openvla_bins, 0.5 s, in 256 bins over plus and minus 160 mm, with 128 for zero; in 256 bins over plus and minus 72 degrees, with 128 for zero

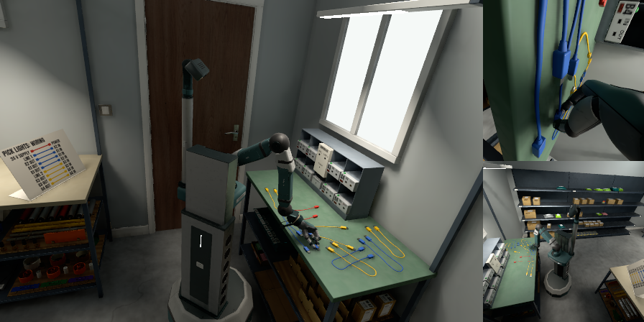R 377 428 1337, 28 83 -49, 88 -2 47, 3, tips 13 33 124, 17 57 126, 6 44 67. Base. Camera 918, 10 -91 -41

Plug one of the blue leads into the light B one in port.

129 68 113 128 126 127 0 129 118 132 126 138 133 128 129 125 128 128 128
